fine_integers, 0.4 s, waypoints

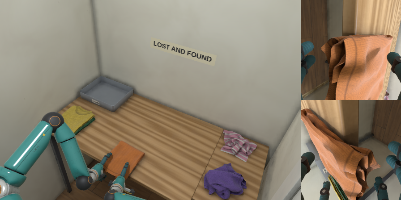R 544 27 801, 74 41 -54, -57 -5 -82, 111, tips 0 -65 146, 12 63 147, -12 63 147. L 537 141 801, 79 24 -57, 57 5 82, 111, tips 0 65 146, 12 -63 147, -12 -63 147. Base. Camera 31 -466 1885, 65 43 -63, 58 -81 4
54394,2674,80133,-17314,13240,-4814,11130,0,-6498,14550,1151,6349,14708,-1152,6334,14663,53707,14054,80139,15445,18436,10598,11112,0,6495,14554,1151,-6321,14656,-1152,-6334,14673,0,0,0

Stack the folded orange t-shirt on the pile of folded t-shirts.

56990,2700,80353,-17308,13240,-4808,10180,0,-5881,14600,1152,5919,14709,-1151,5857,14671,56350,14024,80348,15453,18408,10578,10140,0,6003,14603,1151,-5796,14664,-1152,-5857,14682,21,-1,0
